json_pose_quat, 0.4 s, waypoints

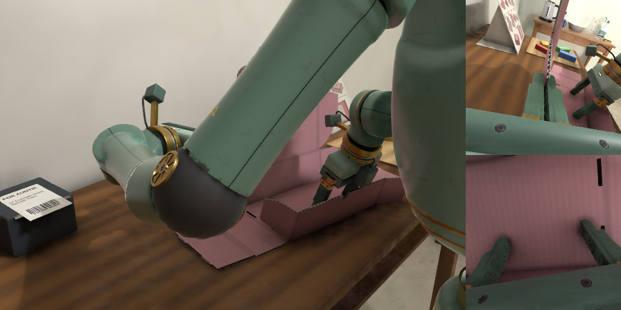R 332 43 18, 35 8 -93, 23 -97 0, 89. L 418 240 163, 31 -95 -10, -95 -31 8, 2. Base. Camera -317 619 463, 81 -44 -38, -48 -88 0
{"right": {"position": [0.332, 0.043, 0.018], "rotation": [0.021, -0.977, -0.113, -0.180], "gripper": 0.089}, "left": {"position": [0.418, 0.240, 0.163], "rotation": [0.414, 0.617, -0.414, 0.526], "gripper": 0.002}, "base": [0.000, 0.000, 0.000]}

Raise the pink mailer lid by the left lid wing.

{"right": {"position": [0.331, 0.042, 0.005], "rotation": [0.020, -0.978, -0.114, -0.174]}, "left": {"position": [0.408, 0.239, 0.163], "rotation": [0.396, 0.600, -0.453, 0.527], "gripper": 0.000}}
